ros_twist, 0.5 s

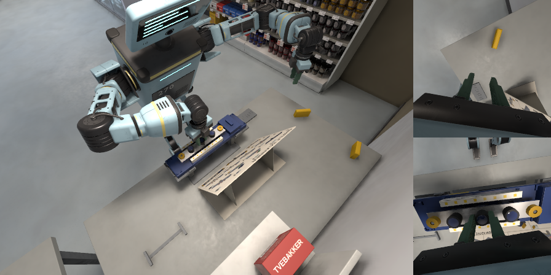R 440 -94 194, 0 0 -100, -9 100 0, 28. L 499 460 247, 0 1 -100, 79 -61 -1, 36. Base. Camera 833 -332 887, -46 32 -83, 64 76 -7

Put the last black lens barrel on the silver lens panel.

right_twist: {linear: {x: 0.000, y: 0.000, z: -0.001}, angular: {x: -0.01, y: 0.01, z: -2.14}}
right_gripper: {position: 0.000}
left_twist: {linear: {x: 0.000, y: 0.000, z: 0.000}, angular: {x: 0.00, y: 0.00, z: 0.00}}
left_gripper: {position: 0.036}
cmd_vel: {linear: {x: 0.000, y: 0.000}, angular: {z: 0.000}}
